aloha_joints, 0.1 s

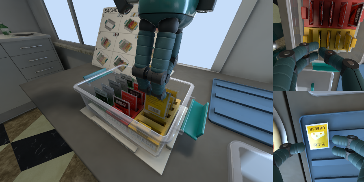R joints 92 93 -106 119 -88 60 153, 352 -382 42, 0 0 -100, 36 93 0, 47, tips 0 -33 130, 12 31 131, -12 31 131. L joints 111 41 -95 113 -74 70 69, 340 25 117, -5 2 -100, 93 -35 -6, 0, tips 0 8 145, 12 -7 146, -12 -7 146. Torso joints 487. Base. Head 15 35. Camera 193 23 211, 79 21 -58, 26 -97 0
[1.933, 0.712, -1.654, 1.971, -1.299, 1.220, 1.196, 0.00, 0.000, 0.008, 0.145, 0.012, -0.007, 0.146, -0.012, -0.007, 0.146, 1.604, 1.632, -1.856, 2.078, -1.538, 1.055, 2.662, 0.37, 0.000, -0.033, 0.130, 0.012, 0.031, 0.131, -0.012, 0.031, 0.131, 0.487, 0.000, 0.000, 0.000, 0.264, 0.618]

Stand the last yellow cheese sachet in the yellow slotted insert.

[1.917, 0.707, -1.665, 1.975, -1.323, 1.204, 1.202, 0.00, 0.000, 0.000, 0.141, 0.012, -0.002, 0.144, -0.012, 0.000, 0.143, 1.578, 1.613, -1.862, 2.064, -1.556, 1.028, 2.632, 0.37, 0.000, -0.033, 0.130, 0.012, 0.031, 0.131, -0.012, 0.031, 0.131, 0.487, 0.000, 0.000, 0.000, 0.265, 0.615]
